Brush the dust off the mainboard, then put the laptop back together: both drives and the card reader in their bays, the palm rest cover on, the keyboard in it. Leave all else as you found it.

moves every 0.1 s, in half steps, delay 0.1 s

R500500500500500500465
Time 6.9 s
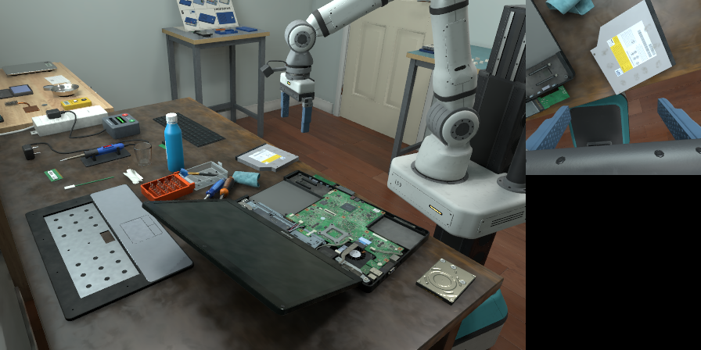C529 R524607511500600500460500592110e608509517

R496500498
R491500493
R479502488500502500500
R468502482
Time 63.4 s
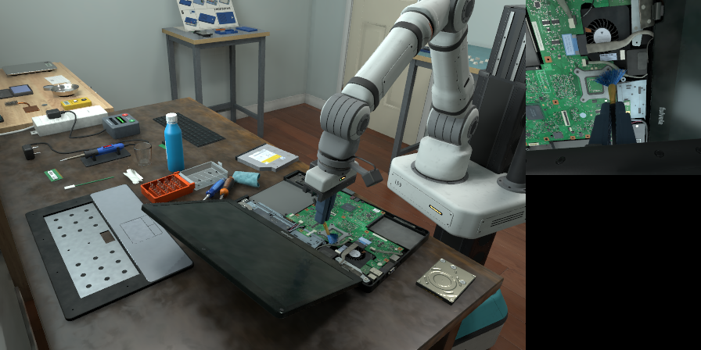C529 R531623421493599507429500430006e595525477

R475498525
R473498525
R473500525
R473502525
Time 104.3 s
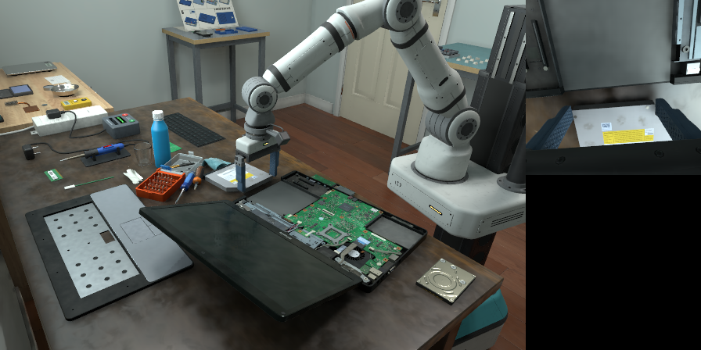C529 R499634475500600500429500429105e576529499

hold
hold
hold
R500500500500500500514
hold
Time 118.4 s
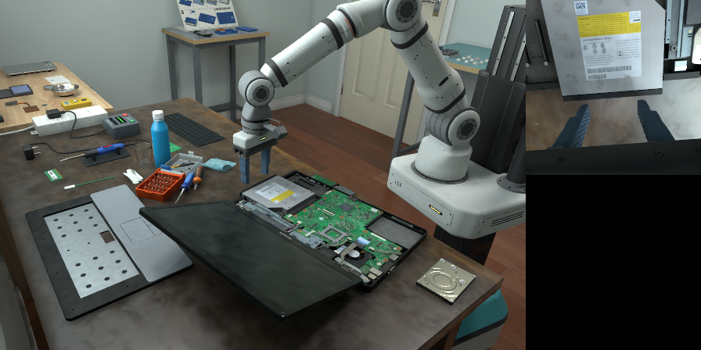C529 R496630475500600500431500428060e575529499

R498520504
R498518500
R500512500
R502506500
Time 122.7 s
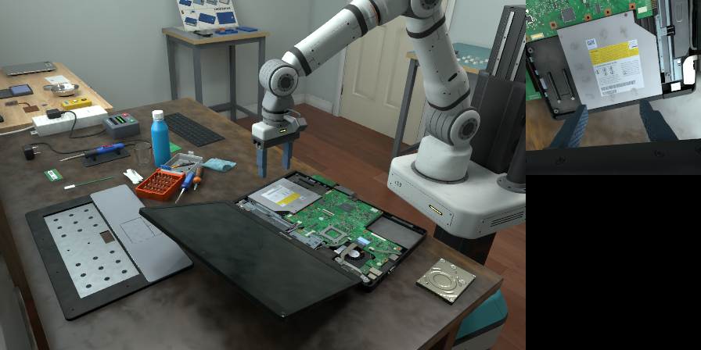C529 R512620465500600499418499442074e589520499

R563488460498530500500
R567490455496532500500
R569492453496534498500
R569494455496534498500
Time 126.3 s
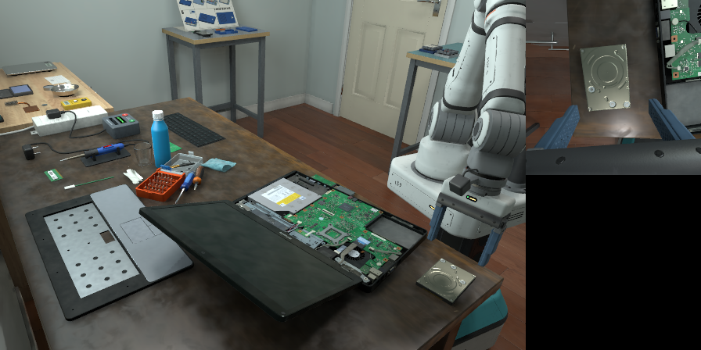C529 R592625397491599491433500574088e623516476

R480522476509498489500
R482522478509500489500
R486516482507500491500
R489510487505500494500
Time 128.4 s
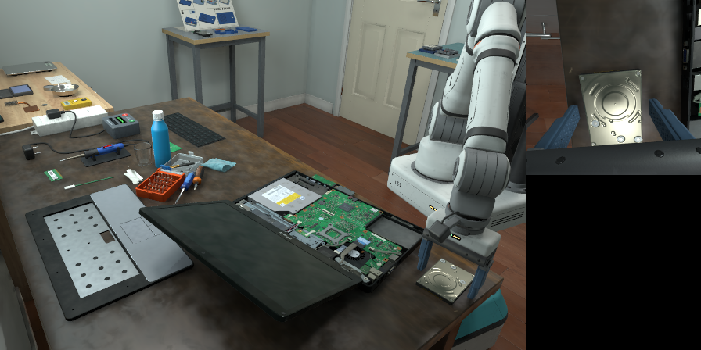C529 R588636390500600500433500574088e616525462

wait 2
R500500500500500500460
R500500500500500500460
R500500500500500500460
R500498500500500500460
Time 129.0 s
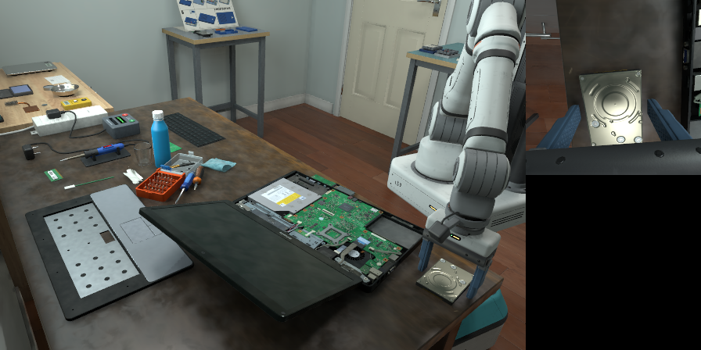C529 R588636390500600500433500574075e616526462

R500498500500500500460
R500500500500500500490
R500500500500500500490
R500498502500500500490
hold
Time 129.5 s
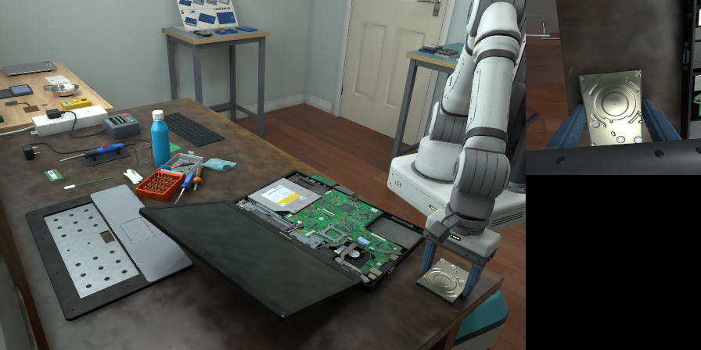C529 R588636390500600500433500574069e616525462

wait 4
R502496500
R502490500
R500482500
R500476498
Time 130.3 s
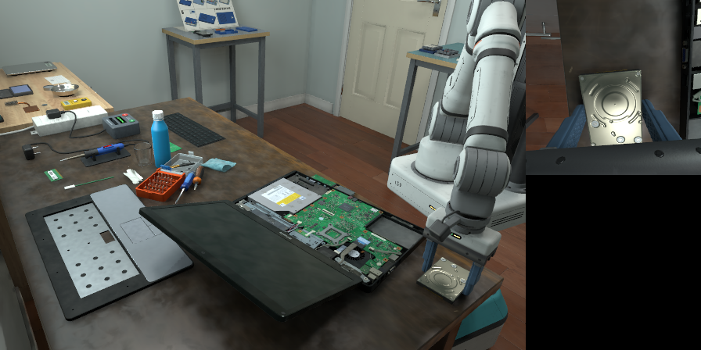C529 R589635390500600500433500574069e616525463

R500470500
R500468504500504500500
R495472510500510500500
R493478513500514500500
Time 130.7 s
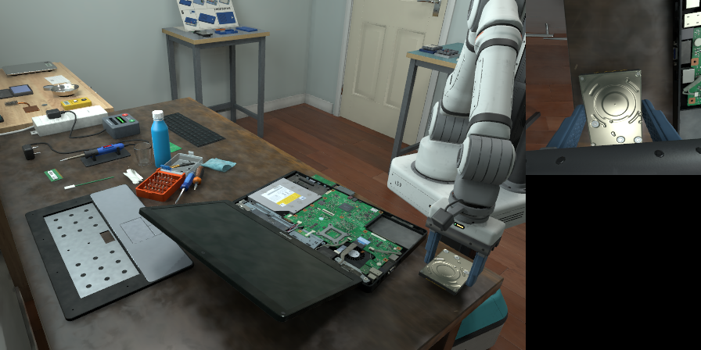C529 R588629391500600500434500575069e617523466

R492484521500520500500
R491488527500528500500
R489492531500532500500
R487492531500532500500
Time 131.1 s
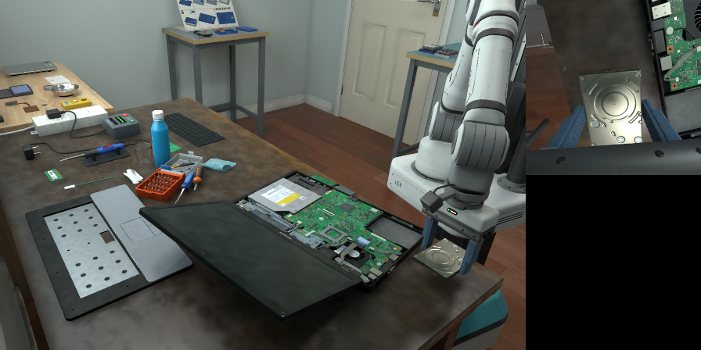C529 R586626395500600499449501586069e617520471

R485492531500532500500
R484492533502534500500
R484492533502534500500
R485494531500532500500
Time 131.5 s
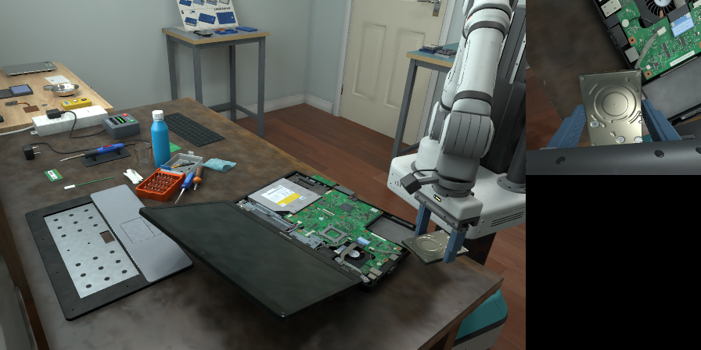C529 R583624402500600500472500596069e616518475

R487496529500532500500
R489496529500534500500
R489498527500534500500
R491498527500532500500
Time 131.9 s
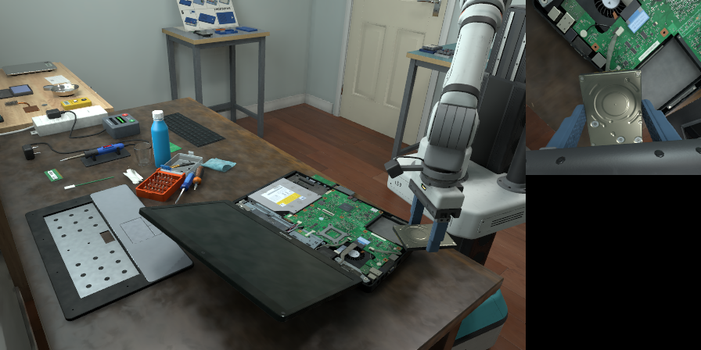C529 R580624409500600500497500600069e616516480

R491502525500532500500
R491504525500534500500
R491504523500534500500
R489502523500532500500
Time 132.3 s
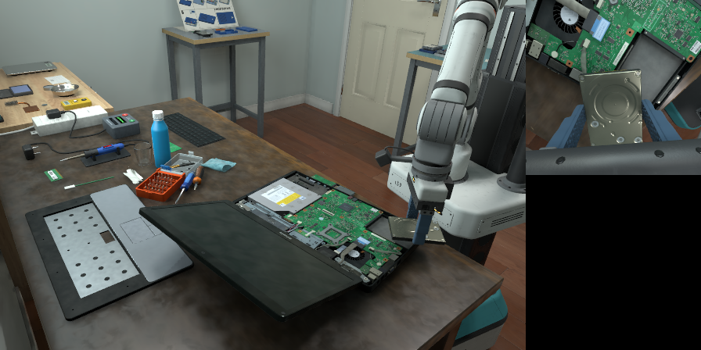C529 R578624414500600500522500598069e616514483

R489504523502532500500
R491506523502534500500
R491504523500534500500
R491502525500532500500
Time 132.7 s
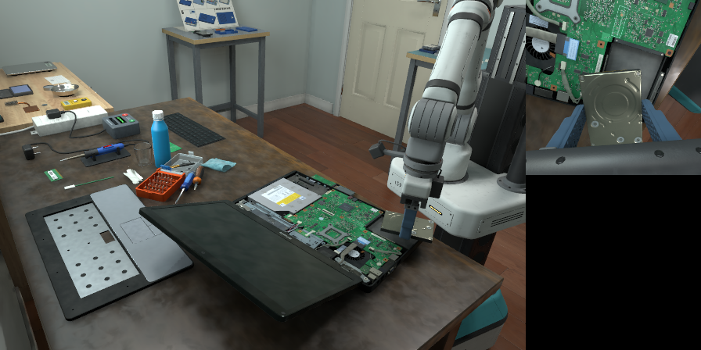C529 R576625419500600500545500589069e616514485

R492504521500530500500
R492506517500528502500
R492508517500524502500
R495510513500518500500
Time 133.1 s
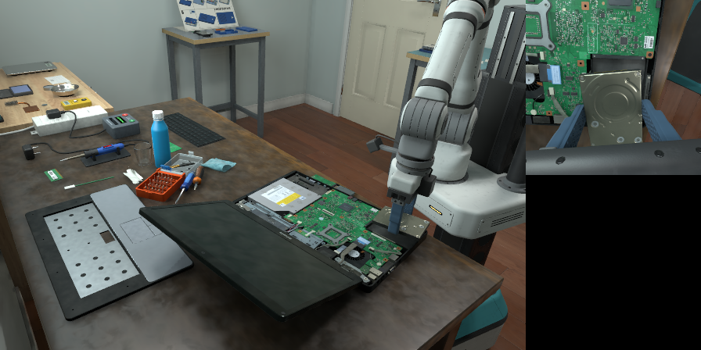C529 R574627424500600500564500577069e616513487

R497514508500510500500
R500514504500504500500
R502510502500502500500
R502506500
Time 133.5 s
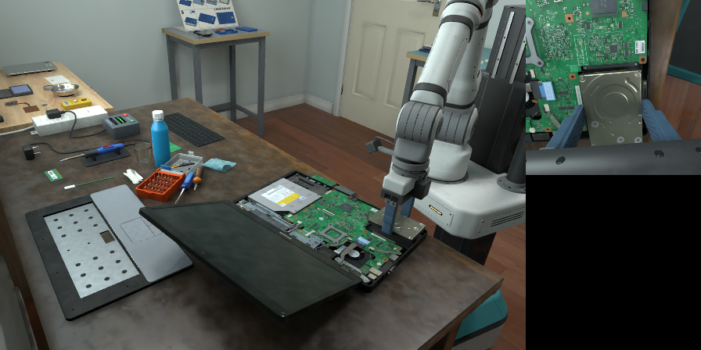C529 R574630425500600500569500572069e615513486

R500502500
hold
hold
hold
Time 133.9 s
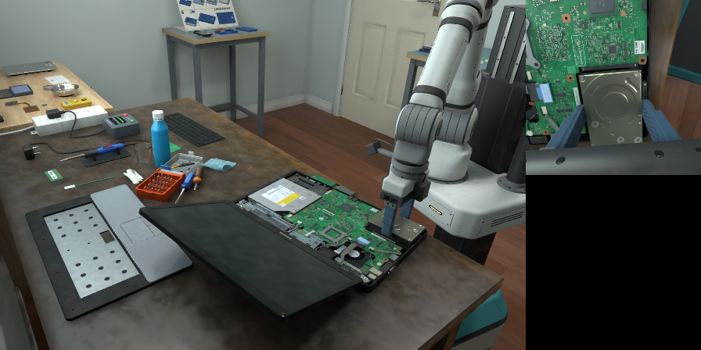C529 R574630425500600500569500572069e615514486

R502500500
R502502500
R502504500
R500506500
R500506500
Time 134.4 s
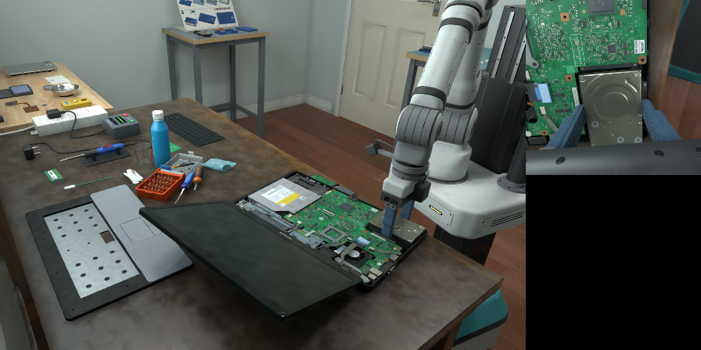C529 R574631425500600500569500572069e614514485

R500504502
R500504502
R500504500
R500504500
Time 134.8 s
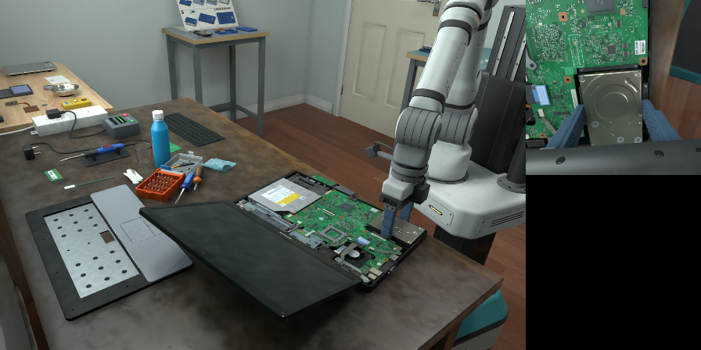C529 R574632425500600500569500572069e614514485

R502504500
R502506500
R500498500
hold
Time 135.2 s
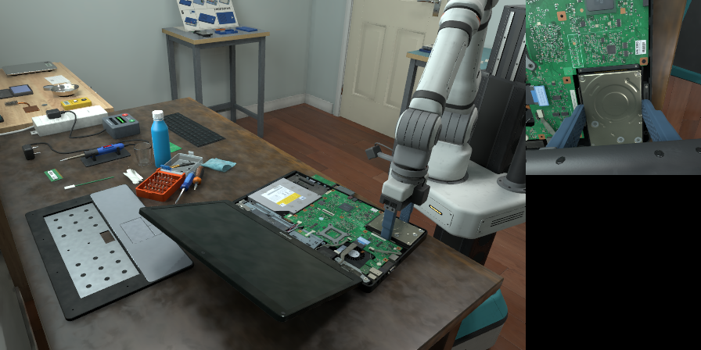C529 R574633425499600500570501572069e614514485

hold
hold
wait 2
R502500500500500500514
R502500500500500500509
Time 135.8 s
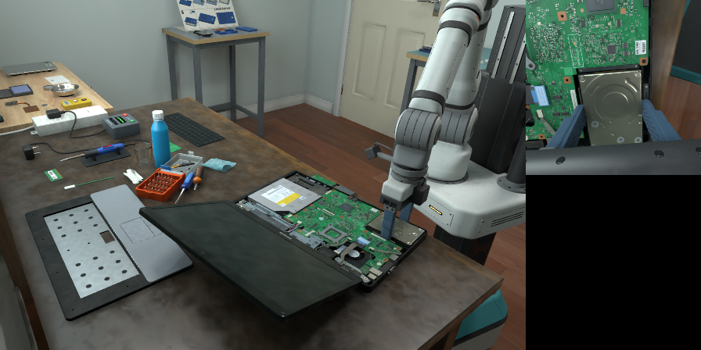C529 R574633425500600500569500572069e614514485

hold
hold
hold
hold
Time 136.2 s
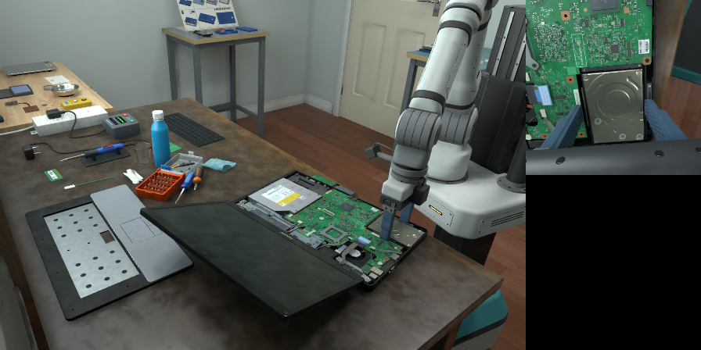C529 R574633425499600500569501572078e614514485

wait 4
R504496502
R504490500
R504482502
R504476502
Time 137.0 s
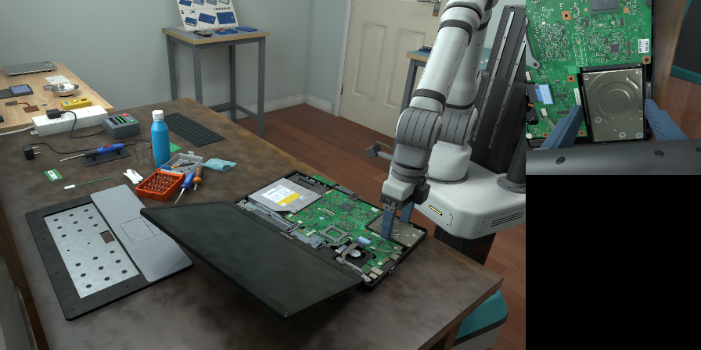C529 R574631425499600500569501572078e615514486

R500476500
R500478498
R500484500
R500490500
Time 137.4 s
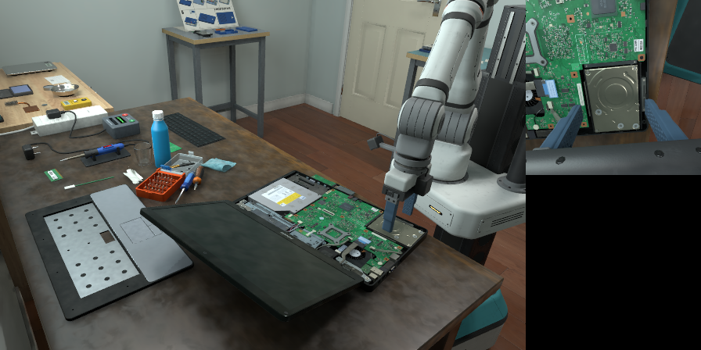C529 R574626425500600500569500572078e616513488

hold
R500498500
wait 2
R497498508500500500460
R492498517500500500460
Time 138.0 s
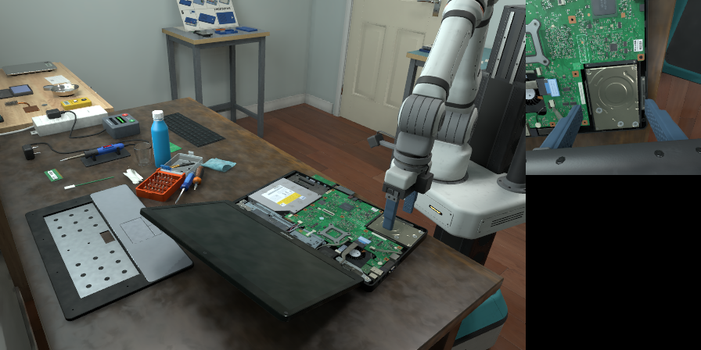C529 R574626425500600500569500572078e616512488

R487496527500502500460
R482494534
R477492546500502500500
R474490556500502500500
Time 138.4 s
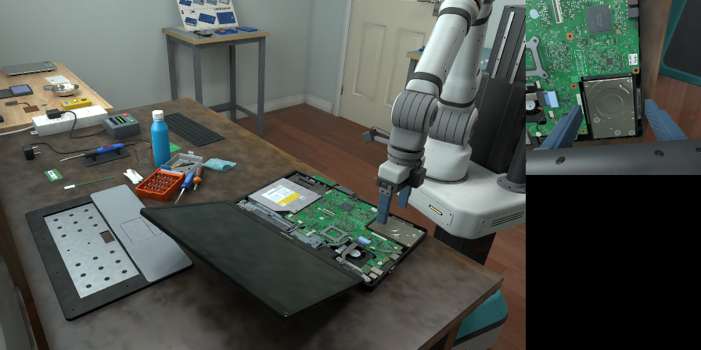C529 R571625432500600500570500571077e616511493

R474492558500502500460
R474496558500502500466
R470500557
R468504559
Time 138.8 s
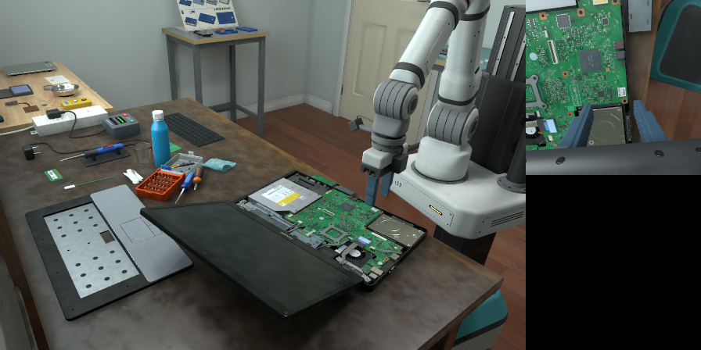C529 R565623444500600499571501570041e617509499

R468506559
R470504557
R472502557
R472504557
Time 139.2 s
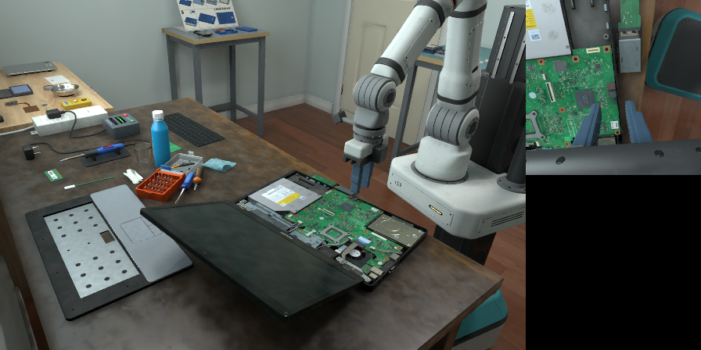C529 R558625457500600499571501570030e616509503

R470504559
R472504559
R474504556
R475506550
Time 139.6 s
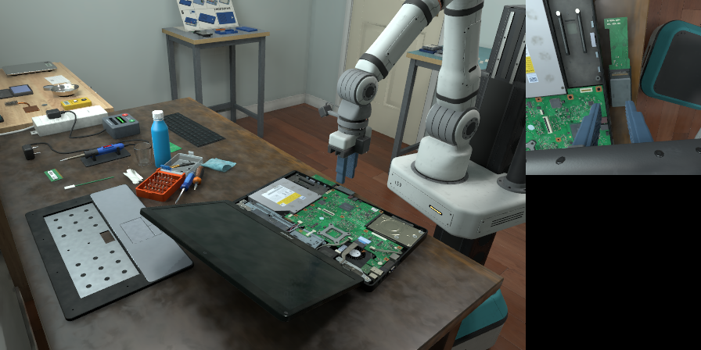C529 R552625470500600499571501570030e614509507

R475508542
R478510534
R481512526
R484516520
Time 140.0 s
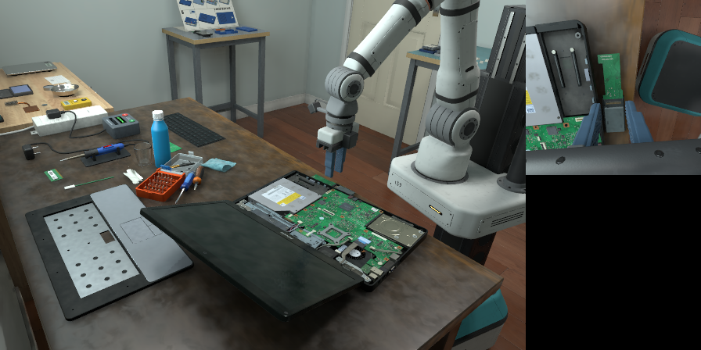C529 R547627478500600499571501570030e611509508

R488514515
R491512509
R493508505
R496506504
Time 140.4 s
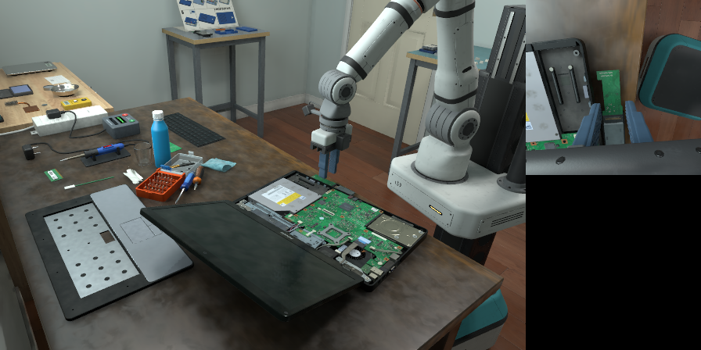C529 R544630481500600499571500570030e608510507

hold
R500500502
hold
R500500500
hold
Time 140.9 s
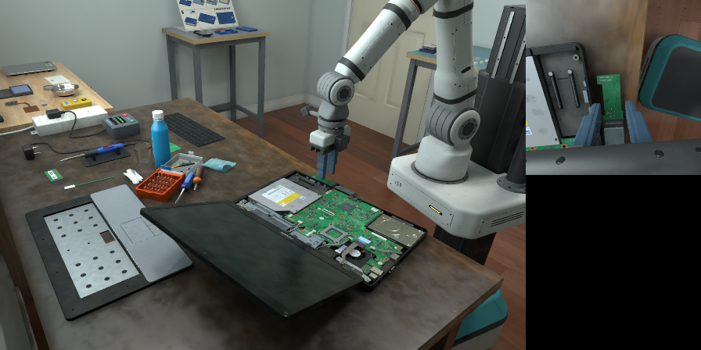C529 R544631482500600499571500570030e608510507

R500504500
R500508500
R500512500
R500512500
R500510500
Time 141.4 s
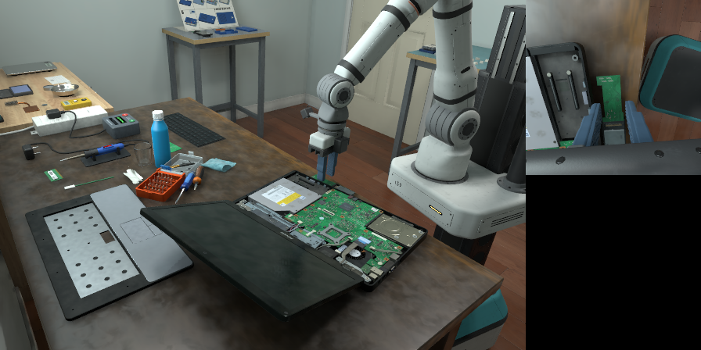C529 R544633482500600499571500570030e607511507

R500510500
R500510500
R500510500
R500510500
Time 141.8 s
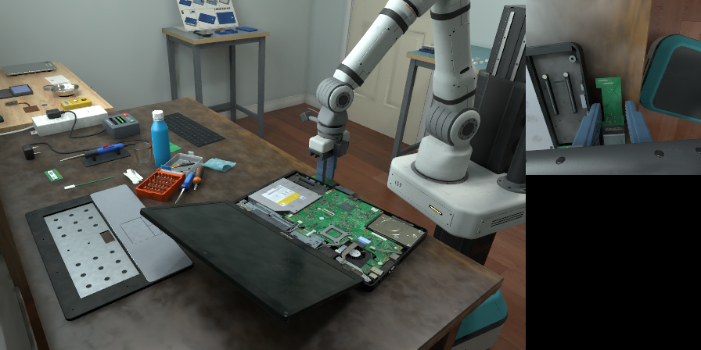C529 R544635481500600499571500570030e605511506

R500508500
R500506500
hold
hold
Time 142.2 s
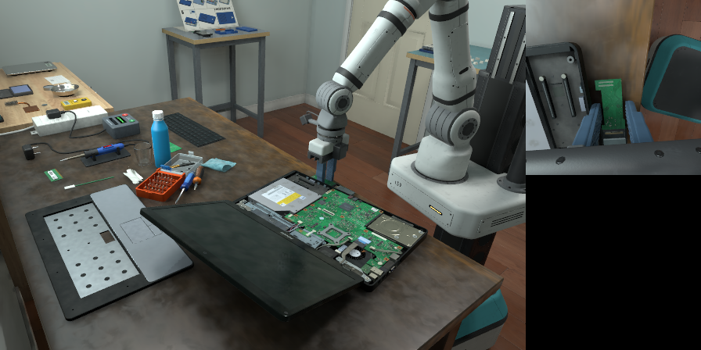C529 R544637481500600499571500570030e604512506

R502500500500502500470
hold
hold
hold
hold
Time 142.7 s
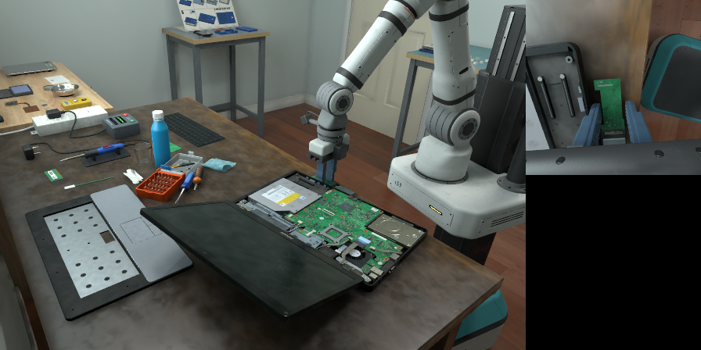C529 R544637482500600500572500570030e604512506

hold
hold
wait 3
R498498500
R498496500
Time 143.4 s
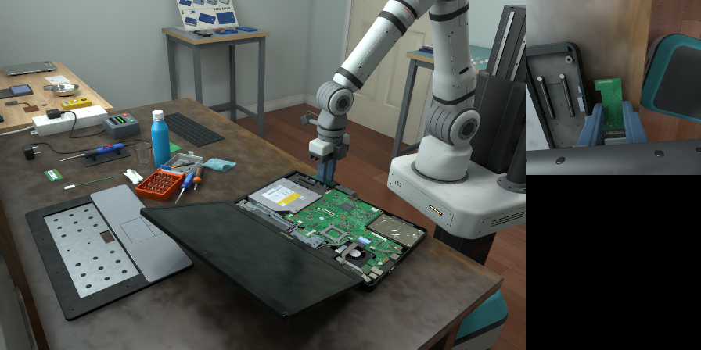C529 R544637482500600499572500570023e604512506

R500492500
R502486500
R502478500
R500474500502498500500
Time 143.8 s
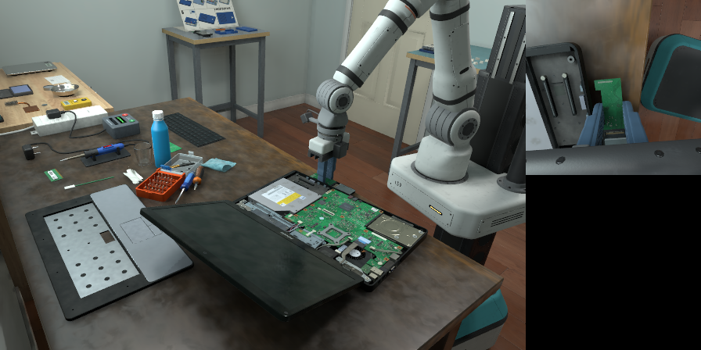C529 R544635482500600499572500570023e606511507

R500472500
R500472500500496498500
R500476500500488498500
R498482500500482500500
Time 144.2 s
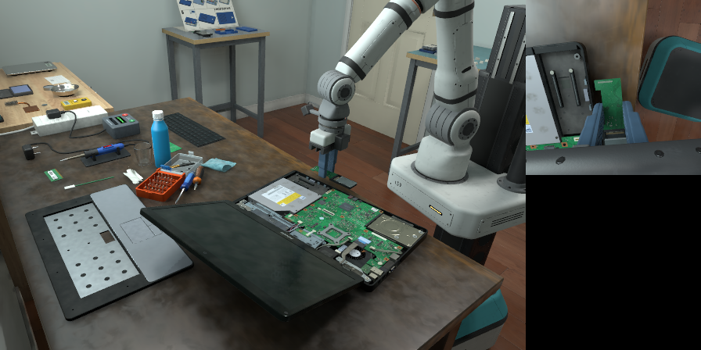C529 R544629482500600500570500572023e610510508

R496488496500474500500
R496494496500470500500
R495498493500466500500
R495498493500466500500
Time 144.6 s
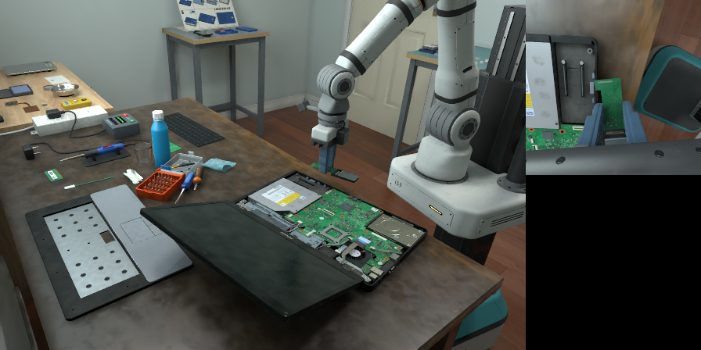C529 R543627481500600500554500584023e610510508

R496498496500466500500
R496500496500464500500
R496498496500464500500
R495498493500466500500
